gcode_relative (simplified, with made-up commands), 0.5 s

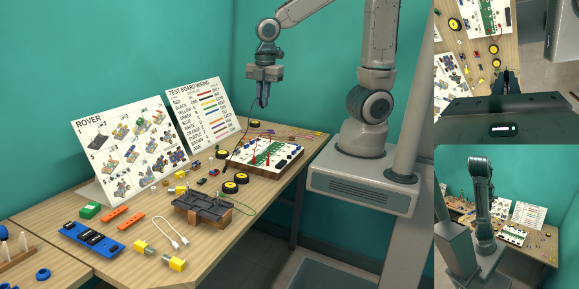R 357 168 321, 0 0 -100, -100 6 0, 11. Base. Camera -73 1168 609, 47 -80 -38, -85 -52 2

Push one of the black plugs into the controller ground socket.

G91 G1 X2.2 Y-40.9 Z-71.4 A9.7 B-0.2 C2.3 S0.0
